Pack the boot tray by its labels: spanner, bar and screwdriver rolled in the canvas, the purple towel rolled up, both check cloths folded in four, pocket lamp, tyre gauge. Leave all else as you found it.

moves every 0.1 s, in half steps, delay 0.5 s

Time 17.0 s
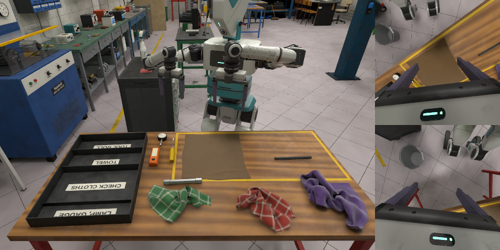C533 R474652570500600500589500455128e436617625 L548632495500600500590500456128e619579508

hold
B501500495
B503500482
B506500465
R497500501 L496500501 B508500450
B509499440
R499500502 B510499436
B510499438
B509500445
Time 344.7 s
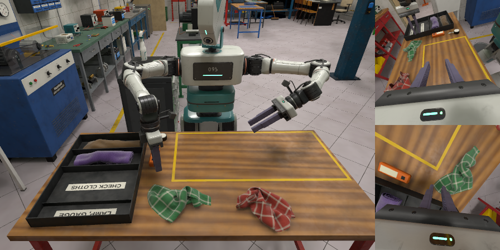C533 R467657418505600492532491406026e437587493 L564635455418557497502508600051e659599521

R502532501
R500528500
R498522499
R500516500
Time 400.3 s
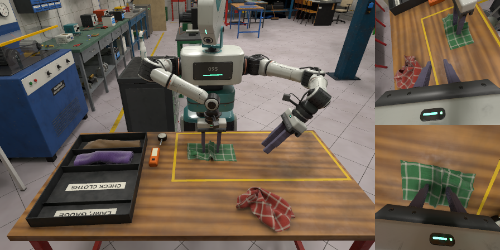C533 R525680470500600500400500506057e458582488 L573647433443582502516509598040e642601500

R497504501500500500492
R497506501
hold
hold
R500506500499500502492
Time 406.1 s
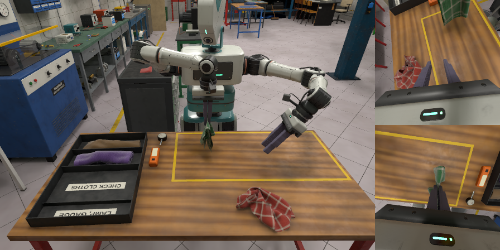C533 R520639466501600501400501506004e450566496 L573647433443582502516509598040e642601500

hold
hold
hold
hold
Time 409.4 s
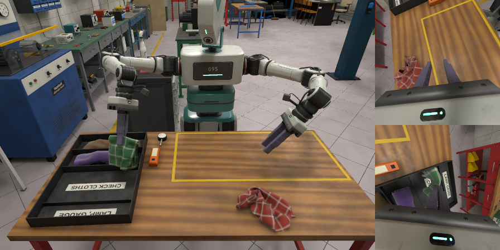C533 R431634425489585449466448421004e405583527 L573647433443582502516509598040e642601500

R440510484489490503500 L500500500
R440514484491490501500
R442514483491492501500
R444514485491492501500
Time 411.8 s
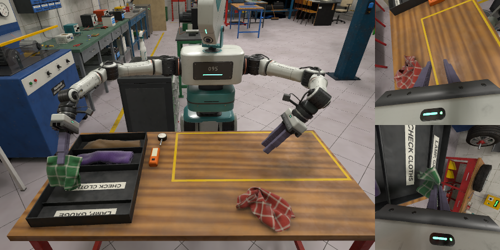C533 R380644411502567426501426433004e399597533 L573647433443582502516509598040e642601500

hold
hold
hold
hold
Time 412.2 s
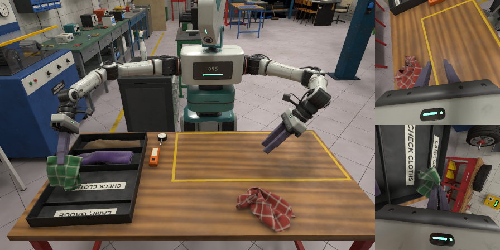C533 R380644411502567426501426433004e399597533 L573647433443582502516509598040e642601500

hold
hold
hold
R501500503504510495500
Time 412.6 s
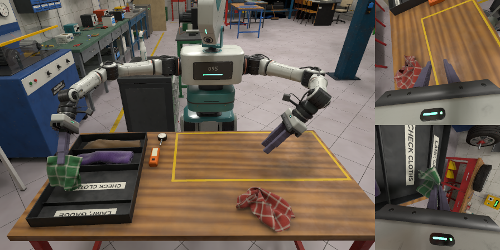C533 R380644411502567426501426433004e399597533 L573647433443582502516509598040e642601500

R505498504509518491500
R509498505513522487500
R510498508513524487500
R510498508513526485500
R512496508513528485500
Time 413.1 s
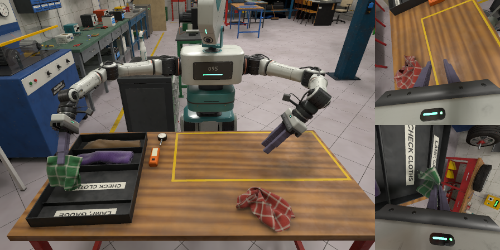C533 R380644411502567426501426433004e399597533 L573647433443582502516509598040e642601500

R514496509516528484500
R516496510516528484500e516476478
R516498510516530484500
R516496510514530484500
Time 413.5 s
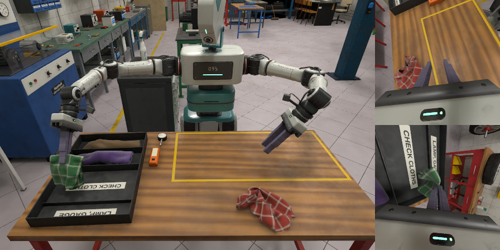C533 R382643412496573432484432428004e400595531 L573647433443582502516509598040e642601500

R516498510514528484500
R516502510516528484500
R516502508515528486500
R515502505513526487500
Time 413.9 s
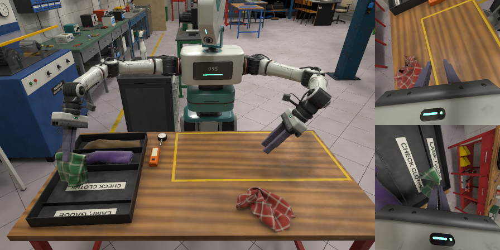C533 R385643414492581442461444427004e403591527 L573647433443582502516509598040e642601500

R511502504510526489500
R509502503507528492500
R510500501504530493500
R512500502504530493500
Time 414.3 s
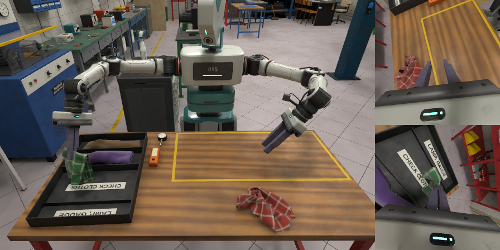C533 R388642416491587452441456432004e407587521 L573647433443582502516509598040e642601500

R510502501504530493500
R512504502504530493500
R512504502504530493500
R510502501504528493500
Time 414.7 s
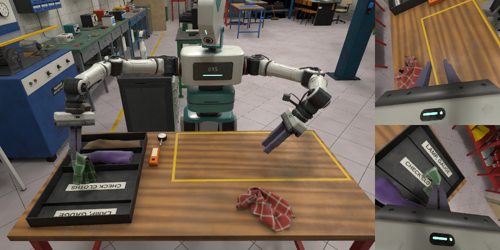C533 R391642417490592462423469445004e411586516 L573647433443582502516509598040e642601500

R510502501504528495500
R510504501504528495500
R508504501504526495500
R506504500504524493500
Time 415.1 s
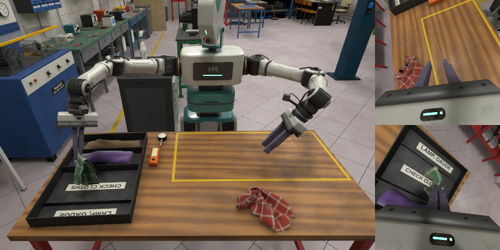C533 R394643417487594468410475463004e414585513 L573647433443582502516509598040e642601500

R506504502504524495500
R506502500502522494500
R504502499502520494500
R504502499503516497500
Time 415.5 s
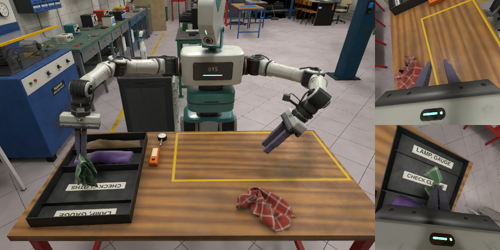C533 R396643417485595474404479480004e417584509 L573647433443582502516509598040e642601500

R502502501503510499500
hold
hold
hold
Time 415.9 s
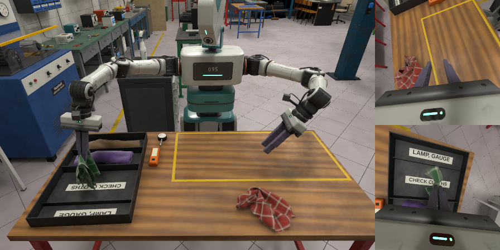C533 R397644417485597479401484498004e421585505 L573647433443582502516509598040e642601500

hold
hold
hold
hold
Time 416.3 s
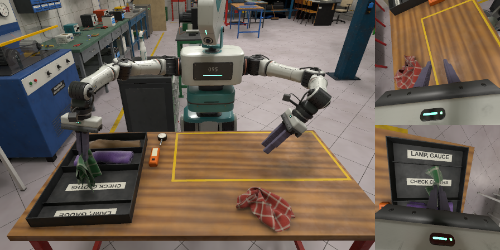C533 R398645417485597482401487508004e424585503 L573647433443582502516509598040e642601500

R500500500501488503500
R500500500503476505500
R500500500504472506500
R500500500504470506500
R501500498506466506500
R498500499506466508500
R500500500506466508500
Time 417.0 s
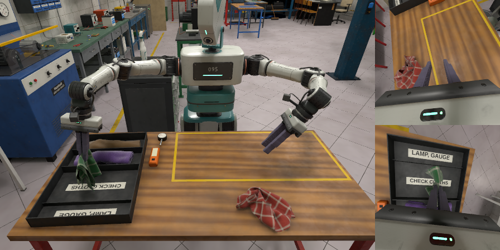C533 R398645417485597482401485502004e423585503 L573647433443582502516509598040e642601500

R498500499504464508500
R501500498504464508500
R500500500506464506500
R500498500506466506500e503492499
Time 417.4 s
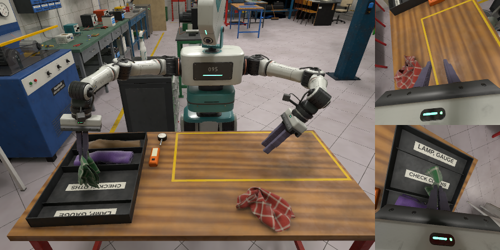C533 R398644417485597482404481480004e423585503 L573647433443582502516509598040e642601500

R500500500506466508500e499492502
R500500500506466508500
R499502502506466508500
R499500502506466508500
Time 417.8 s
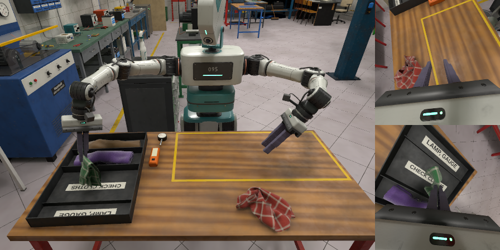C533 R398645417484597481416476452004e422585504 L573647433443582502516509598040e642601500

R500500500506464508500
R500500500506464506500
R500502500506466506500
R499502502506466508500
